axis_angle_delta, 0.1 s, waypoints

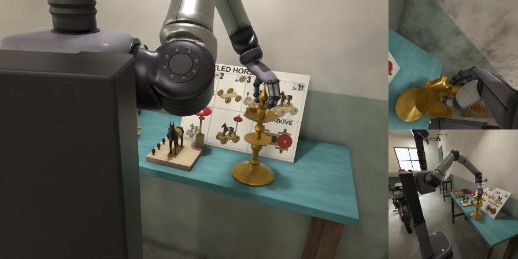R 436 -360 243, 0 0 -100, -66 -75 0, 33, tips 14 18 104, 18 61 105, 4 65 106, -11 61 103. Base. Camera -428 -207 566, 90 4 -44, 7 -100 4

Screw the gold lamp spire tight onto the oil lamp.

position: -0.3 -0.1 5.8; rotation: -0.15 -0.15 0.98 0.3; gripper: 5.2; thumb: -0.1 -1.1 0.0; index: 0.0 1.1 0.1; middle: 0.0 0.7 -0.1; ring: 0.0 1.1 0.0
base: 0.0 0.1 0.0
